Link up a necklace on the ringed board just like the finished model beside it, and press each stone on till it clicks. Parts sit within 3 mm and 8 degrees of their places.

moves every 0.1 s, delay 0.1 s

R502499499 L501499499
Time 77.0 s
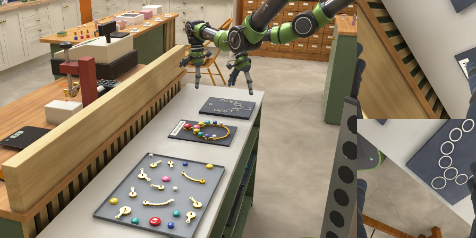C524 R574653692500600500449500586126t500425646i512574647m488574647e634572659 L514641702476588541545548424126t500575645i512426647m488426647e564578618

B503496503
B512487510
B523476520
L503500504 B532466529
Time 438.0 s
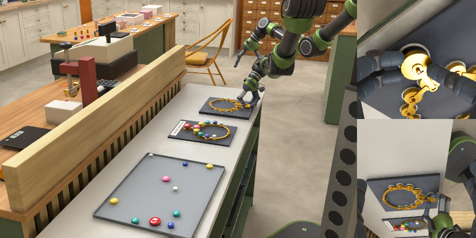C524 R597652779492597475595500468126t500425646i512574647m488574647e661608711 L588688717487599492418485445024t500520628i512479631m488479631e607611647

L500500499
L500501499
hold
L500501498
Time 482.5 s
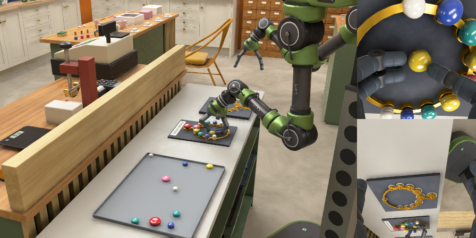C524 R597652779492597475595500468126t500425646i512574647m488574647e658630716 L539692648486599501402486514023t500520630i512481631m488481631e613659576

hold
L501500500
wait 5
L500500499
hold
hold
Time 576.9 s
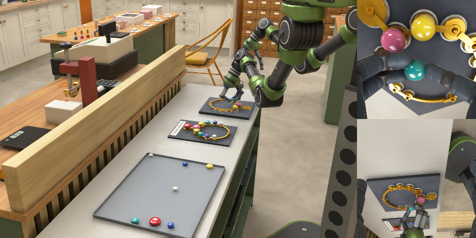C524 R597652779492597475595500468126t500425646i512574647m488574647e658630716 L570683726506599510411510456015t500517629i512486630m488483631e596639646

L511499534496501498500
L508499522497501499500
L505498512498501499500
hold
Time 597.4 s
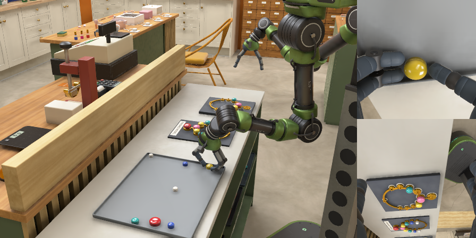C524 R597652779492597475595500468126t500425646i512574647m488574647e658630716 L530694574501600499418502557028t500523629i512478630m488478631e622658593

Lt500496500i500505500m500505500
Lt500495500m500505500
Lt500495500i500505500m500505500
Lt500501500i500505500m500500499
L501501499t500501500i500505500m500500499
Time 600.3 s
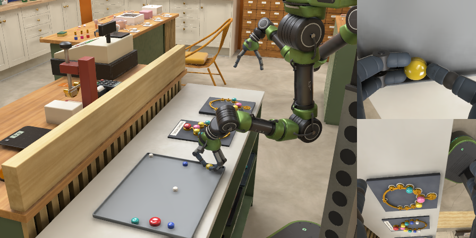C524 R597652778492597475595500468126t500425646i512574647m488574647e658630716 L530694574501600499418502557019t500519629i512485630m488481630e622658593

hold
hold
hold
L500497500
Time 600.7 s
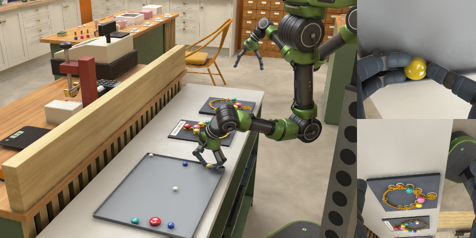C524 R597652779492597475595500468126t500425646i512574647m488574647e658630716 L530693574501600498418502557019t500519629i512485630m488481630e622658593

L501494499500499500500
L503492495500497500500
L507493490500494500500
L512496484500491500500
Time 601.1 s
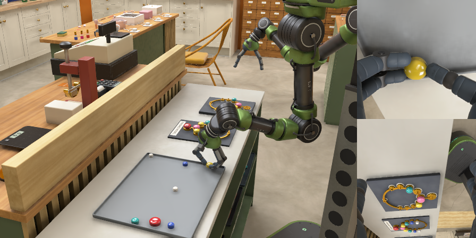C524 R597652779492597475595500468126t500425646i512574647m488574647e658630716 L530691573501600498416502554019t500519629i512485630m488481630e622658593

L516498480500489500500
L517500478500487500500
L517500478500487500500
L516500479500488500500
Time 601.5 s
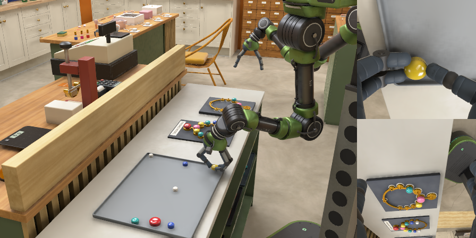C524 R597652778492597475595500468126t500425646i512574647m488574647e658630716 L536691566501600499409502542019t500519629i512485630m488481630e625658597

L514500480500490499500
L511500486500493499500
L507500491500495500500
Lt500498500i500501500m500504498
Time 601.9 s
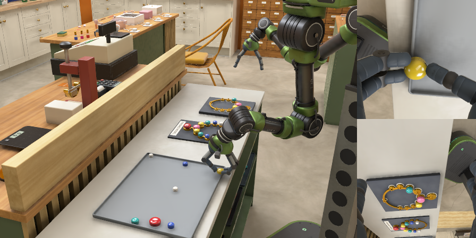C524 R597652778492597475595500468126t500425646i512574647m488574647e658630716 L540691561502600500405502532019t500519629i512485630m488481630e626657600

L501500498499499500500
hold
hold
hold
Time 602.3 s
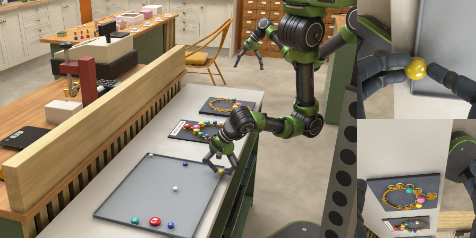C524 R597652779492597475595500468126t500425646i512574647m488574647e658630716 L540691561502600499405502531019t500520630i512486630m488482630e626657600

L501500499
L502500499
L503501499t500497499m500503499
Lt500497499i500501500
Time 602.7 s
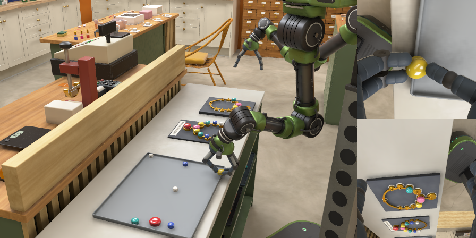C524 R597652779492597475595500468126t500425646i512574647m488574647e658630716 L540691561502600499405502532017t500519630i512486630m488483629e626657600

L502502499
L501500499
hold
hold
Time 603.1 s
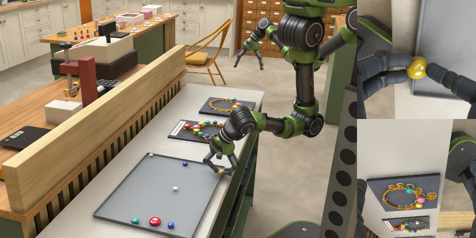C524 R597652779492597475595500468126t500425646i512574647m488574647e658630716 L540691561502600499405502532017t500519629i512486630m488483629e626657600

L501500499
Li500501499
hold
L501500499
hold
L502500498
hold
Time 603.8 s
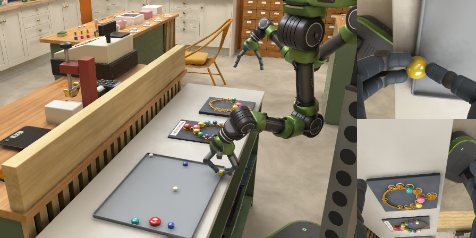C524 R597652779492597475595500468126t500425646i512574647m488574647e658630716 L541691560502600499405502532016t500519629i512487630m488483630e626657600

hold
hold
Lt500498499m500501500
Lt500499500
Lt500501500i500499500m500499500
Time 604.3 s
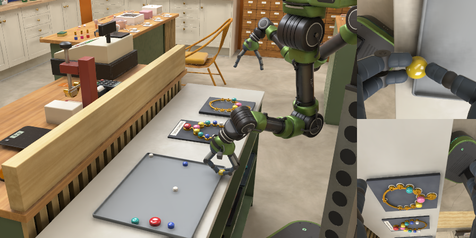C524 R597652779492597475595500468126t500425646i512574647m488574647e658630716 L541691560502600499405502532016t500519629i512487630m488483630e626657600

Lt500502500i500498500m500498500
Lt500503500i500497500m500497500
hold
Lm500499500
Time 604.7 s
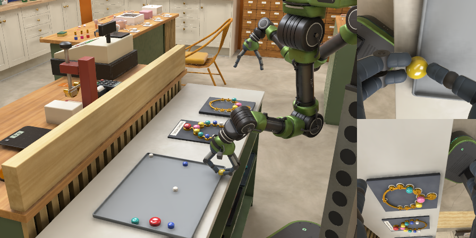C524 R597652779492597475595500468126t500425646i512574647m488574647e658630716 L541691560502600499405502532021t500521629i512485630m488481630e626657600

hold
Lm500501500
hold
L501500500
L501501500500500499500i500497500
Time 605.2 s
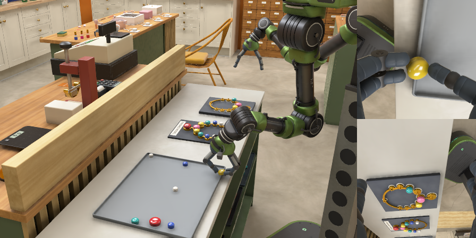C524 R597652779492597475595500468126t500425646i512574647m488574647e658630716 L541691560502600499405502532022t500522629i512484630m488481630e626657600

L501502500i500496501m500499501
L500503500500500498500
L500504500499500497500t500499500m500499500
L500504500
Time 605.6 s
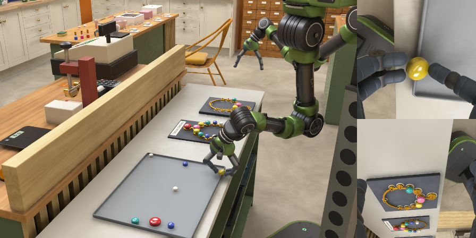C524 R597652779492597475595500468126t500425646i512574647m488574647e658630716 L541692561504600499405504532024t500522630i512480630m488480631e626657600

L501504500499500498500
hold
L502501500500500499500
hold
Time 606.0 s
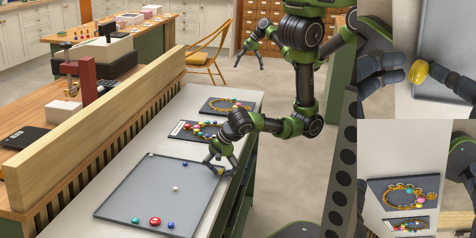C524 R597652779492597475595500468126t500425646i512574647m488574647e658630716 L541693561506600497405507531025t500522630i512480631m488480630e626657599

hold
Lt500498499
hold
hold
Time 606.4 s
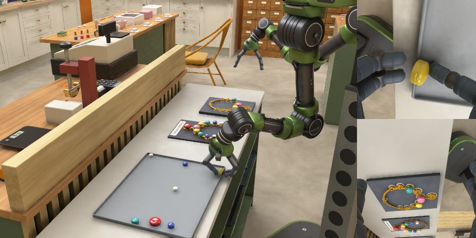C524 R597652779492597475595500468126t500425646i512574647m488574647e658630716 L541693561507600497405507532025t500522630i512480631m488480630e626657599

hold
hold
L501499499
L501498499
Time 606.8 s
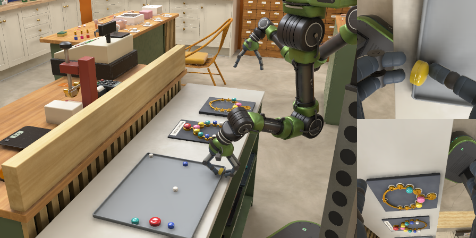C524 R597652779492597475595500468126t500425646i512574647m488574647e658630716 L541693561507600497405507531024t500522629i512480631m488480630e626657599

hold
L500497499t500498499
hold
L500497499t500498500
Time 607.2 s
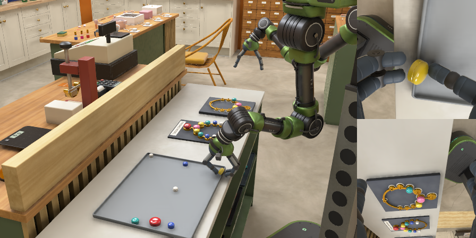C524 R597652779492597475595500468126t500425646i512574647m488574647e658630716 L541692561507600497405507531024t500521629i512480631m488480630e626657599

hold
L501498499
L501498499
Lt500501500
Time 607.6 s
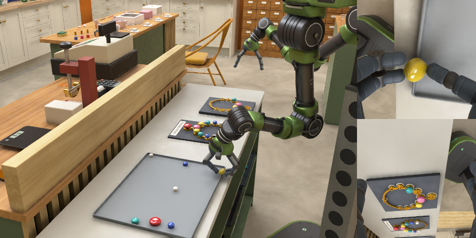C524 R597652779492597475595500468126t500425646i512574647m488574647e658630716 L541691561507600497405507531022t500520629i512480631m488480630e625657599

hold
hold
Lt500501500
hold
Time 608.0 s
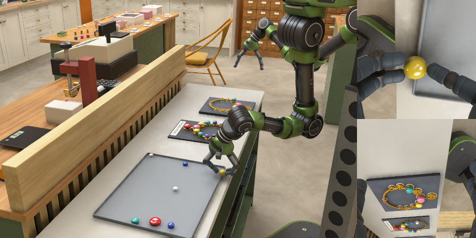C524 R597652779492597475595500468126t500425646i512574647m488574647e658630716 L541691561507600497405507531023t500521629i512480631m488480630e625657599

hold
L500501500
hold
L500502500
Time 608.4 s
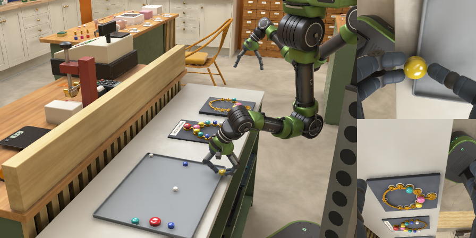C524 R597652779492597475595500468126t500425646i512574647m488574647e658630716 L541692561507600497405507531024t500521629i512480631m488480630e625657599

hold
L500501499
L500501499
hold
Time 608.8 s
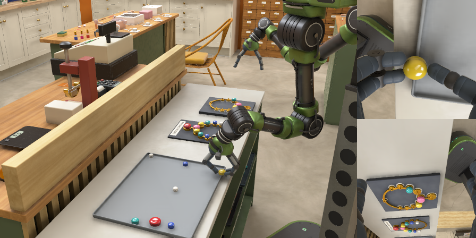C524 R597652779492597475595500468126t500425646i512574647m488574647e658630716 L541692561507600497405507531024t500521629i512480631m488480630e625657599

hold
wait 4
L501501499
L501502499
hold
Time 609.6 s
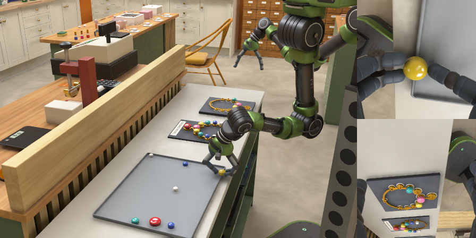C524 R597652779492597475595500468126t500425646i512574647m488574647e658630716 L541692561507600497405507532024t500521629i512480631m488480630e626657599

hold
hold
Lt500496500i500504500m500504500
Lt500495500i500505500
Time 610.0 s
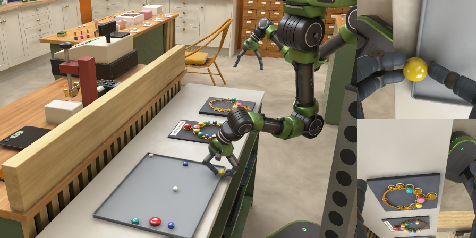C524 R597652779492597475595500468126t500425646i512574647m488574647e658630716 L541693561507600497405507531023t500521629i512480631m488480630e626657599

hold
Lt500499500i500500499m500501500
Lt500497498i500501499m500502499
L500501500t500495497i500503498m500503499
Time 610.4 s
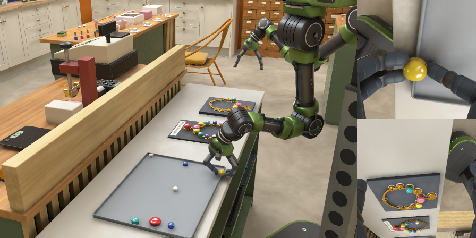C524 R597652779492597475595500468126t500425646i512574647m488574647e658630716 L541693561507600497405507531021t500520630i512482631m488481631e626657599

hold
hold
L501500499
Lm500504498
hold
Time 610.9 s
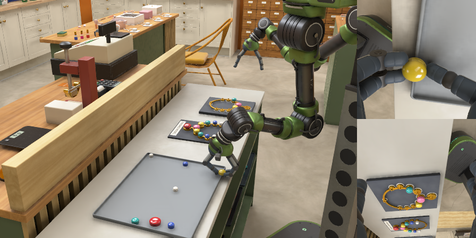C524 R597652779492597475595500468126t500425646i512574647m488574647e658630716 L541693561507600497405507531019t500518629i512482630m488481631e626657599

L501498499
L501495500
L502488503500502500500
L503482510500504500500
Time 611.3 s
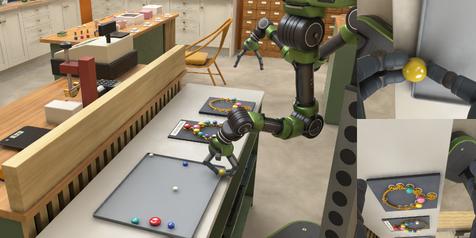C524 R597652778492597475595500468126t500425646i512574647m488574647e658630716 L541691561507600497405507532019t500519629i512482630m488482630e626657599

L506481525500510500500
L509484540500516500500
L511488551500520500500
L512490556500522500500
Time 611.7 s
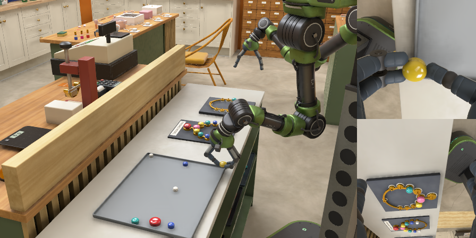C524 R597652779492597475595500468126t500425646i512574647m488574647e658630716 L543686573506600496412508546019t500519629i512482630m488482630e631656597

L513491558501523500500
L511492550501520500500
L508495531
L503498513501506500500
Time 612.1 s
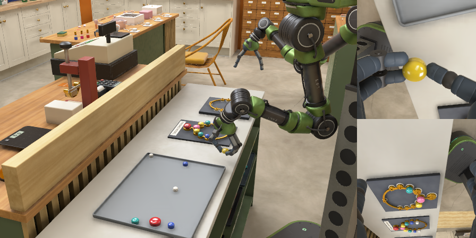C524 R597652779492597475595500468126t500425646i512574647m488574647e658630716 L547683589505600494424508565019t500519629i512482630m488482630e638654591

hold
L500500500
L500500499501500500500
hold
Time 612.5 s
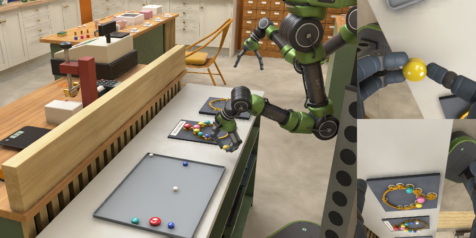C524 R597652779492597475595500468126t500425646i512574647m488574647e658630716 L547683591505600495426507567019t500519629i512482630m488482630e638654590

hold
L499499500
L496499502
L489498507500502500500
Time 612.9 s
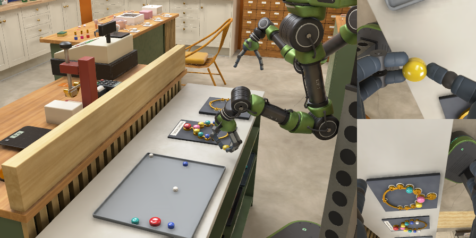C524 R597652779492597475595500468126t500425646i512574647m488574647e658630716 L547683591505600495426507567019t500519629i512482630m488482630e638654590

L481497514500504500500
L473495524501507500500
L468494533501510501500
L472494543501515501500
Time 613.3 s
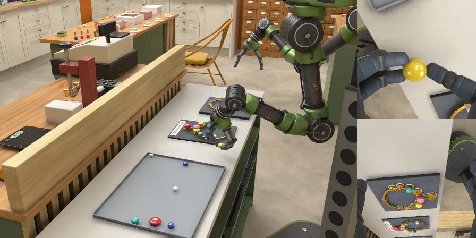C524 R597652779492597475595500468126t500425646i512574647m488574647e658630716 L540682597505600495430507571019t500519629i512482630m488482630e628657586

L481495550501519501500
L493496554501522500500
L503498554501523500500
L509499552501524500500
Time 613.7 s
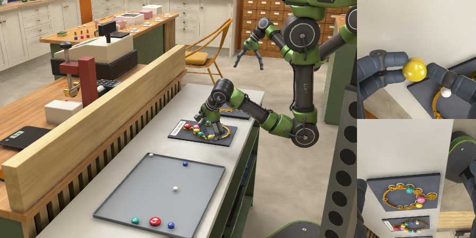C524 R597652779492597475595500468126t500425646i512574647m488574647e658630716 L534680617503600494450507587019t500519629i512482630m488482630e617659584

L511498550501524500500
L512498548501524500500
L513498547501524500500
L515499545501524500500
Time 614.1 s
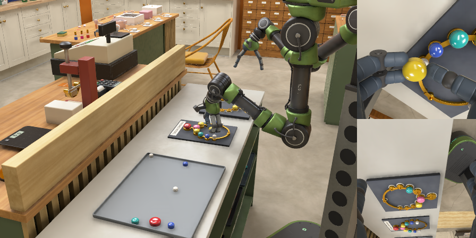C524 R597652779492597475595500468126t500425646i512574647m488574647e658630716 L537680634501600493477507597019t500519629i512482630m488482630e610660585

L516499544501524500500
L518499543501524500500
L519500542501524499500
L519500541501524499500
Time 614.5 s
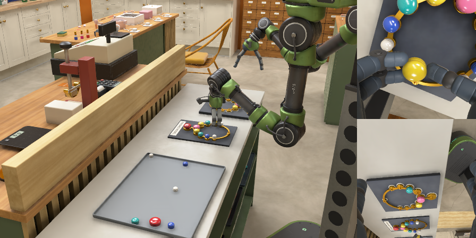C524 R597652779492597475595500468126t500425646i512574647m488574647e658630716 L542680648499600493502507600019t500519629i512482630m488482630e604660588

L518501541501524499500
L517500541501524500500
L517499542501524500500
L518498543500524500500
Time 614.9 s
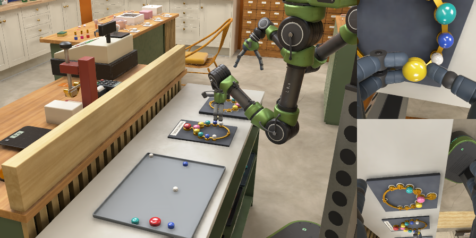C524 R597652779492597475595500468126t500425646i512574647m488574647e658630716 L548680662497600494531507595019t500519629i512482630m488482630e599660594

L519498544501524500500
L519498544501524500500
L519498543501524499500
L518498543500524499500
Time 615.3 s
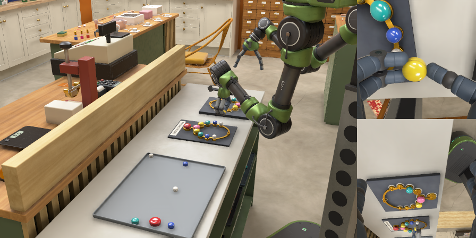C524 R597652779492597475595500468126t500425646i512574647m488574647e658630716 L554680678495600495557507582019t500519629i512482630m488482630e593658604

L518499544500523499500
L519500545501523500500
L521500545501524500500
L522500545501524500500
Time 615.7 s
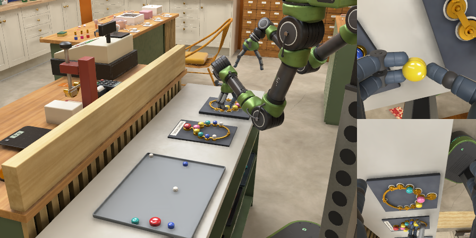C524 R597652779492597475595500468126t500425646i512574647m488574647e658630716 L560680694495600496577507563019t500519629i512482630m488482630e590654616

L523499546500524500500
L525500547500524500500
L526500548501524500500
L527501547501523499500
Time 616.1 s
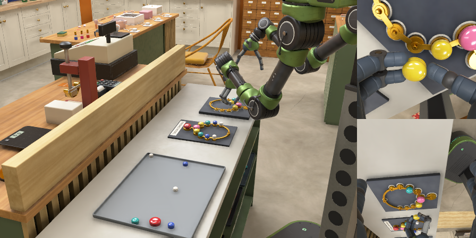C524 R597652779492597475595500468126t500425646i512574647m488574647e658630716 L570681712493600498594507534019t500519629i512482630m488482630e588648630

L526501545501521499500
L522500539500518500500
L517499531501515500500
L511499519501510500500
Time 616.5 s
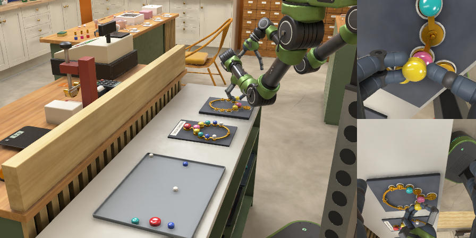C524 R597652779492597475595500468126t500425646i512574647m488574647e658630716 L577681726493600499599507514019t500519629i512482630m488482630e589639644

L506500510
L502500503501502500500
hold
hold
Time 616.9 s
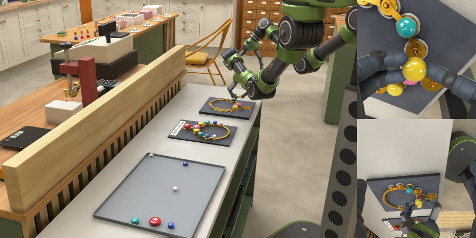C524 R597652779492597475595500468126t500425646i512574647m488574647e658630716 L579681730493600500600507507019t500519629i512482630m488482630e589637646

hold
hold
hold
L500498498
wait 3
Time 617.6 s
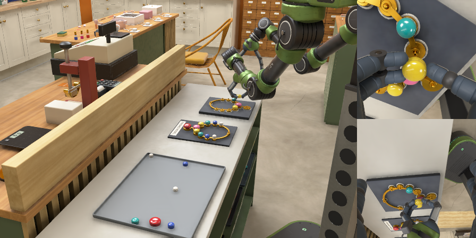C524 R597652779492597475595500468126t500425646i512574647m488574647e658630716 L579681730493600500600507507019t500519629i512482630m488482630e589638646

L499501499
L499503499
L498506499
L499508500
L499510500
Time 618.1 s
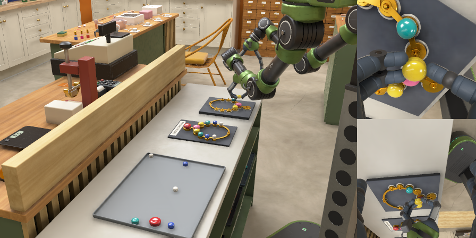C524 R597652779492597475595500468126t500425646i512574647m488574647e658630716 L579683730493600500600507507019t500519629i512482630m488482630e589637646

L499510500500500500500
L499508500
L499506499
L500504499
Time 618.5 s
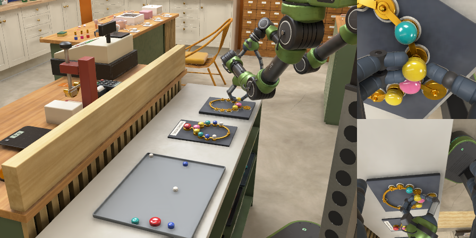C524 R597652779492597475595500468126t500425646i512574647m488574647e658630716 L578686730494600500600506507019t500519629i512482630m488482630e589637646

L500502499
L500501499
hold
hold
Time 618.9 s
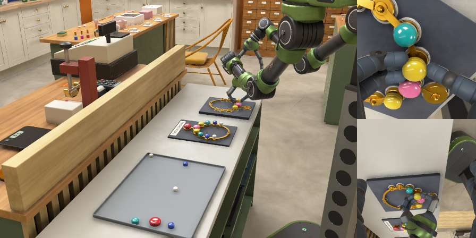C524 R597652779492597475595500468126t500425646i512574647m488574647e658630716 L578687730493600500600507507019t500519629i512482630m488482630e589637646

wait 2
L501499499
L501500499
L501501499
L501501499
L501501499
hold
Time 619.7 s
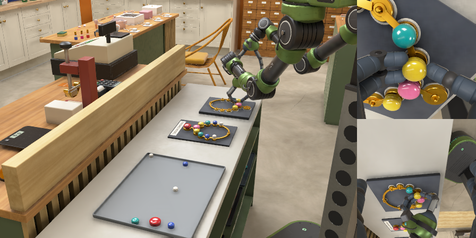C524 R597652779492597475595500468126t500425646i512574647m488574647e658630716 L579688731493600500600507507019t500519629i512482630m488482630e589637646

L500501499
hold
hold
L500500498
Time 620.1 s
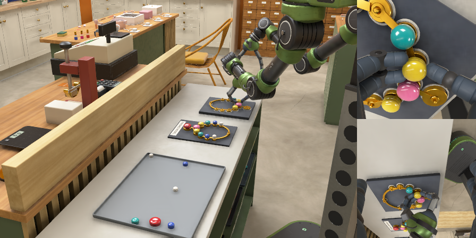C524 R597652779492597475595500468126t500425646i512574647m488574647e658630716 L579688731493600500600507507019t500519629i512482630m488482630e589637646

L500501498
hold
L500501499
L500501499
